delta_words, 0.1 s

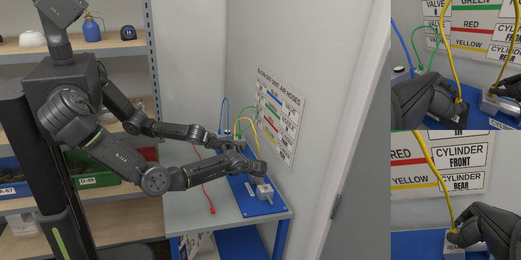R 236 684 865, 13 71 69, 98 0 -18, 5, tips 14 27 104, 13 53 106, 6 38 52, -9 36 47, -18 35 42. L 149 684 932, 54 71 -46, -65 0 -76, 6, tips 16 -26 104, 13 -51 106, 6 -38 53, -8 -36 47, -19 -36 43. Base. Camera 767, -1 50 87, 100 3 0

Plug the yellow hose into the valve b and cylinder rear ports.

R left 1 up 14 near 1 tipaway 0 close 5t499511497i502486496m500499508r500498507l501498506 L left 1 up 14 near 1 close 6t497496499i501506498m500501510r500502509l501503507
